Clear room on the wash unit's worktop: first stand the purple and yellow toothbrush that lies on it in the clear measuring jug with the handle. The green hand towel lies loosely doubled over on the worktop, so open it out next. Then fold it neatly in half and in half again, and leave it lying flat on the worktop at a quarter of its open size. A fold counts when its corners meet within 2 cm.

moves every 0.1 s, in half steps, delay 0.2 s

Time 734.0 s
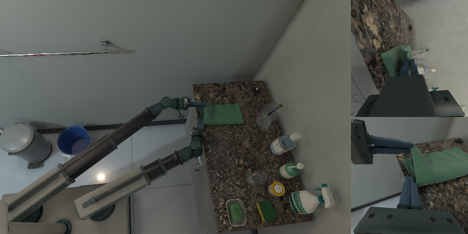C564 R557799393521543588596509472000e521771326 L564786410597522511522402501004e484771387

L492512503499502508500
L492514503499500508500
L492514503499498508500
L492512503497498508500
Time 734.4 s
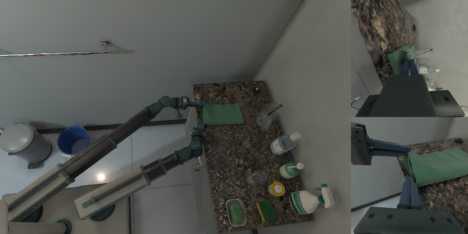C564 R557799393521543588596509472000e521771326 L562789412596527510527404500004e483771389

L492512501495500508500
L492512499495500508500
L492510499497498508500
L492510499497498508500
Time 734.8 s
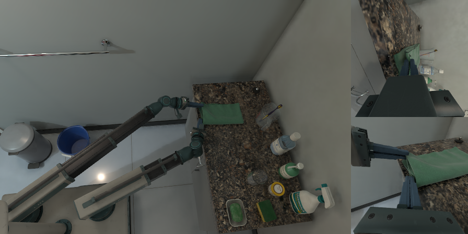C564 R557799393521543588596509472000e521771326 L560792412594533510533406502004e482771390

L494506500
L496502500498500504500
hold
hold
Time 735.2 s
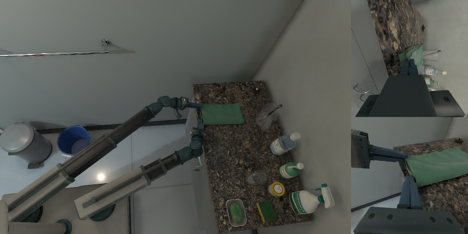C564 R557799393521543588596509472000e521771326 L559795413593537510536407504004e482771390

hold
L498496502500498500500
hold
L498498504500496502500
L498500504500496502500
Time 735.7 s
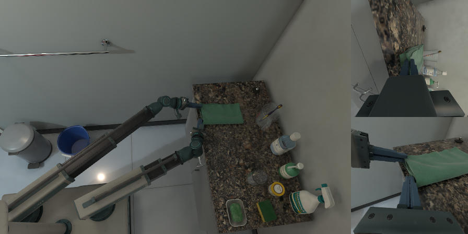C564 R557799393521543588596509472000e521771326 L559795413592537511537407504004e482771390

L498500504500496502500
L498500504
L496502502500498502500
L496504500500500504500
